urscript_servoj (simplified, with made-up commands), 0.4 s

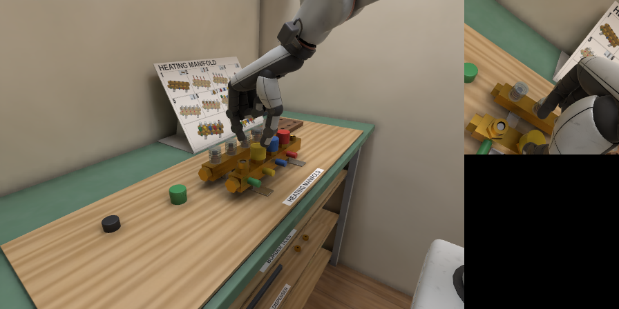R joints -8 -15 121 -16 43 -3, 540 80 129, 0 0 -100, 100 6 0, 25, tips 21 34 176, 21 98 178, 9 62 93, -14 58 85, -32 59 76. Torso joints 325. Base. Camera 209 499 321, 63 -67 -41, -73 -68 -2
servoj([-0.1432, -0.2620, 2.1179, -0.2736, 0.7419, -0.0602])
rq_move(208)
set_thumb([0.021, 0.034, 0.176])
set_index([0.021, 0.098, 0.178])
set_middle([0.009, 0.062, 0.093])
set_ring([-0.014, 0.058, 0.085])
set_little([-0.032, 0.059, 0.076])
set_torso([0.325])
set_base([0.000, 0.000, 0.0000])

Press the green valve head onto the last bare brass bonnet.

servoj([-0.3336, -0.1048, 1.9568, -0.4664, 0.7875, 0.2191])
rq_move(199)
set_thumb([0.021, 0.030, 0.176])
set_index([0.021, 0.103, 0.178])
set_middle([0.009, 0.061, 0.104])
set_ring([-0.014, 0.057, 0.093])
set_little([-0.030, 0.056, 0.084])
set_base([0.000, 0.000, -0.0001])
